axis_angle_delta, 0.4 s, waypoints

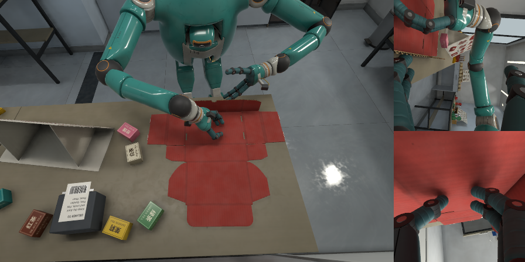R 542 -8 823, -4 60 -80, -98 11 14, 31, tips 0 -24 145, 12 24 147, -12 23 147. L 429 45 936, 26 -96 -7, 3 -7 100, 126, tips 0 75 146, 12 -73 147, -12 -74 147. Base. Camera 938 -141 1491, -51 5 -86, 16 99 -4

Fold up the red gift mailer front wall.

right position: 0.0 0.0 -0.3; rotation: -0.40 0.92 -0.03 0.4; gripper: 3.1; thumb: 0.0 0.0 0.0; index: 0.0 -0.2 0.0; middle: 0.0 0.0 0.0
left position: -1.5 0.4 -1.0; rotation: -0.17 -0.97 0.20 0.4; thumb: 0.0 0.0 0.0; index: 0.0 0.0 0.1; middle: 0.0 0.0 0.0
base: 0.0 0.0 0.0
